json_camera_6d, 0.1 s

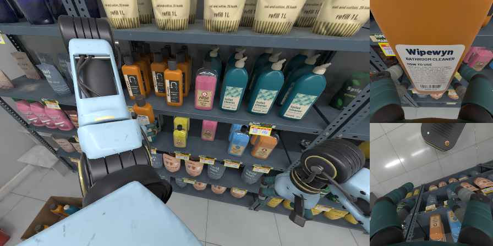R 270 232 407, 1 74 67, -85 -35 39, 64, tips 19 -40 131, 19 40 131, -19 40 131, -19 -40 131. L -186 7 680, 17 -32 93, 98 13 -14, 71, tips 19 42 131, 19 -45 131, -19 -45 131, -19 43 131. Camera 1487, 0 -74 -68
{"right": {"position": [0.270, 0.232, 0.407], "rotation": [-0.527, 0.576, -0.624, -0.850, -0.350, 0.394], "gripper": 0.064, "thumb": [0.019, -0.040, 0.131], "index": [0.019, 0.040, 0.131], "middle": [-0.019, 0.040, 0.131], "ring": [-0.019, -0.040, 0.131]}, "left": {"position": [-0.186, 0.007, 0.680], "rotation": [0.073, -0.939, -0.336, 0.983, 0.126, -0.137], "gripper": 0.071, "thumb": [0.019, 0.042, 0.131], "index": [0.019, -0.045, 0.131], "middle": [-0.019, -0.045, 0.131], "ring": [-0.019, 0.043, 0.131]}}

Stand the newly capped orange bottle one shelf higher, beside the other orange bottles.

{"right": {"position": [0.270, 0.232, 0.407], "rotation": [-0.527, 0.577, -0.624, -0.850, -0.351, 0.394], "gripper": 0.064, "thumb": [0.019, -0.040, 0.131], "index": [0.019, 0.040, 0.132], "middle": [-0.019, 0.040, 0.131], "ring": [-0.019, -0.040, 0.131]}, "left": {"position": [-0.194, 0.000, 0.679], "rotation": [0.066, -0.938, -0.340, 0.987, 0.111, -0.115], "gripper": 0.056, "thumb": [0.019, 0.007, 0.123], "index": [0.020, 0.007, 0.113], "middle": [-0.018, 0.008, 0.113], "ring": [-0.018, -0.007, 0.114]}}
